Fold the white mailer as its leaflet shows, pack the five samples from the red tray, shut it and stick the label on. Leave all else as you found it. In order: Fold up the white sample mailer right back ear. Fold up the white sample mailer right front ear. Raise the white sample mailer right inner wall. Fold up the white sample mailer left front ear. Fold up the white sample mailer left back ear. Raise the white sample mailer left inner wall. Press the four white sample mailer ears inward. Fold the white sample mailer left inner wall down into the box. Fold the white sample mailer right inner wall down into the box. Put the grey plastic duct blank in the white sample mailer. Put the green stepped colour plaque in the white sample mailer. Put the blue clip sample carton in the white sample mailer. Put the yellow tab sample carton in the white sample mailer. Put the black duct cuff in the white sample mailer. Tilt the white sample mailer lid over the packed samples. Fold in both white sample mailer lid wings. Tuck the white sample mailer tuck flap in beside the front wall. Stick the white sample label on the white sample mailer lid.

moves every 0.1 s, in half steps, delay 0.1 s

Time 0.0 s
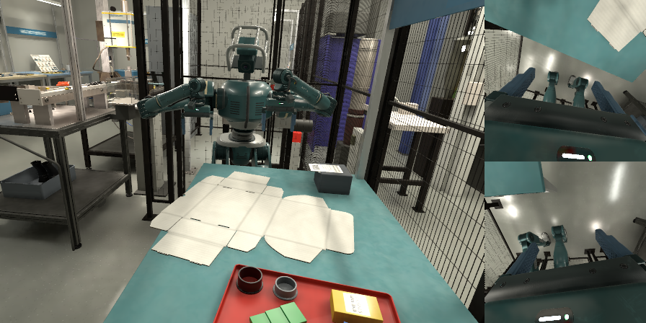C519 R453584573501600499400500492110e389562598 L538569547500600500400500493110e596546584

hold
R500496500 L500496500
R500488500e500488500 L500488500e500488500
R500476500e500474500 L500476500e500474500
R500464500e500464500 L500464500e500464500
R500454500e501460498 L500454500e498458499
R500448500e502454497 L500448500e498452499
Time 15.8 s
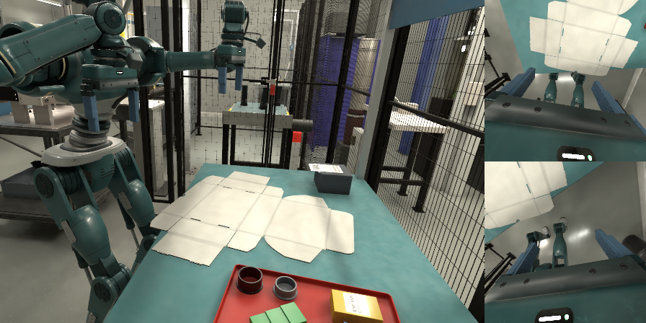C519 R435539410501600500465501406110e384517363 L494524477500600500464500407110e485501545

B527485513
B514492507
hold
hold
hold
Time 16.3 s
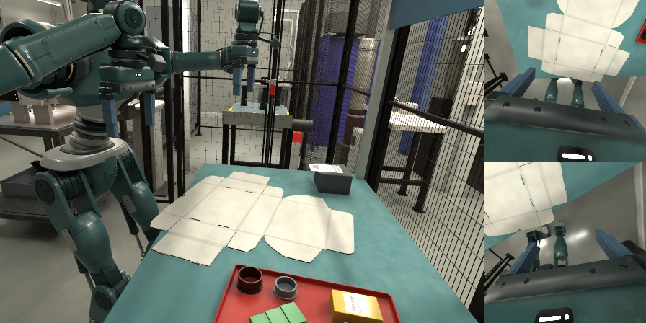C519 R442539405501600500468501405110e393517357 L500524473500600500466500406110e490501541

hold
hold
hold
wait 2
R499502504502500501500
R494506511506502505500
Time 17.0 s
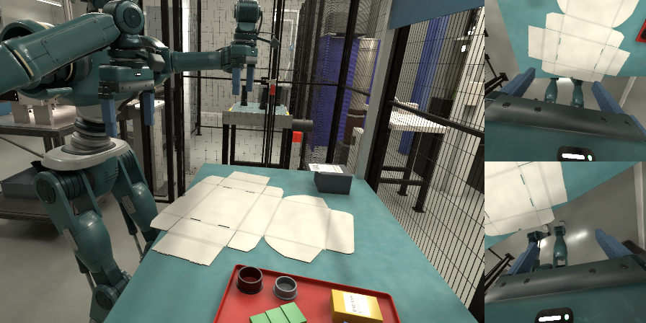C519 R442539406500600501468501405110e393517357 L500524474500600500466500406110e490501542

R491508518509504507500
R489510524513504510500
R485512532516506512500
R480512538519508518500
R476512543521508522500
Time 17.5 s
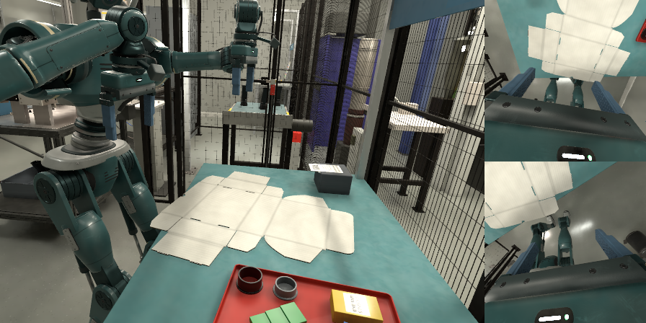C519 R438542413491599513463509408110e394519358 L500524474500600500466500406110e490501542

R473510550526510526500
R468508556528514530500
R464502561528516535500e505514504
R462496564532516540500e505512504
R461486566532518546500e503520505
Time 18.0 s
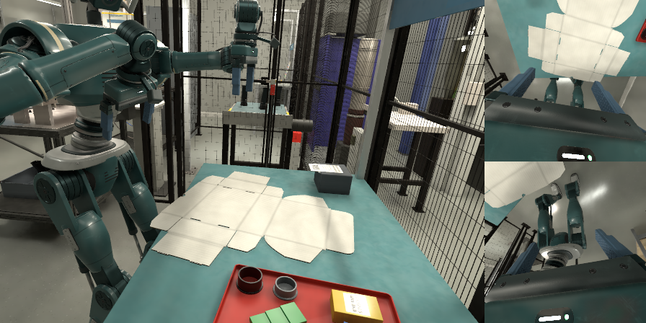C519 R430543428468586539448518416110e395523359 L500524474500600500466500406110e490501542

R458476566533520552500
R461466566531520558500
R465458564530522565500
R470446560530522572500
R478434554529520579500
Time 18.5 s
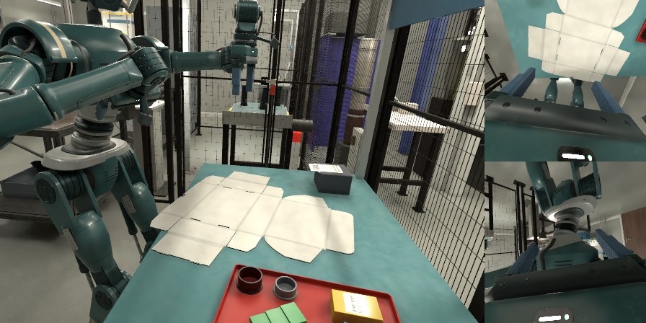C519 R421534445441545567426505433110e397530361 L500524474500600500466500406110e490501542

R491424547528518586500
R507418536525514594500
R523416526523510600500
R539418515523504603500
R560424504524498608500
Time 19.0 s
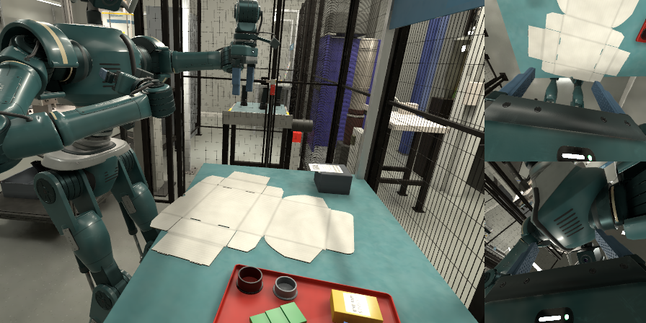C519 R423513453441475577435458437110e397539365 L500524474500600500466500406110e490501542

R580436492525492614500
R599452484524484618500
R614474475528478619500
R626500470532472620500
R636532467537466621500
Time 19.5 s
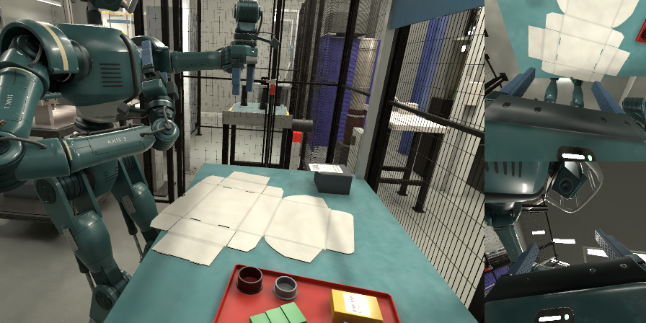C519 R449503448490418557507442418110e395549370 L500524474500600500466500406110e490501542

R646566470540462624500
R658602485536462625500
R660628507521468621500
R647632524499478601500
R624620527481486582500
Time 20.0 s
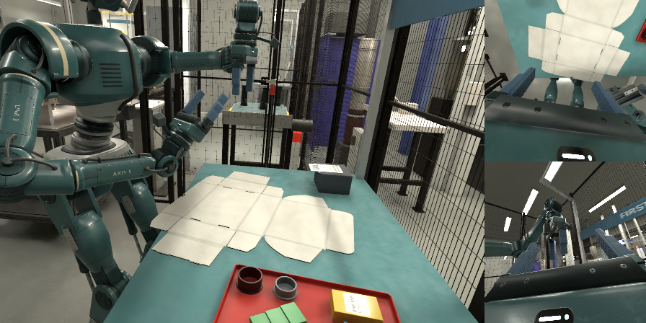C519 R488528447561434545562504422110e396555375 L500524474500600500466500406110e490501542

R609612520471490572500e531486499
R593608508468494566500
R582608496469496565500
R571606485471500566500
R560602476472502564500
